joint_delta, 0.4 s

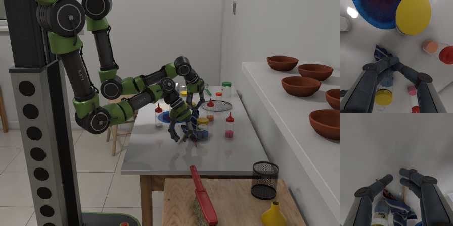R joints -44 6 98 -34 -82 -123, 449 53 50, 0 0 -100, -97 25 -1, 13, tips 0 -16 146, 12 15 147, -12 15 147. L joints 7 0 112 -14 -75 -159, 509 297 95, 0 0 -100, 88 48 0, 0, tips 0 3 143, 12 -3 145, -12 -6 146. Torso joints 618. Base. Camera 507 -1347 728, -7 93 -37, 100 7 -1

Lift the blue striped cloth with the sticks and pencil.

R432567408469465589501t500500500i500500500m500500500 Lt500493497i500506497m500509496 B500500500
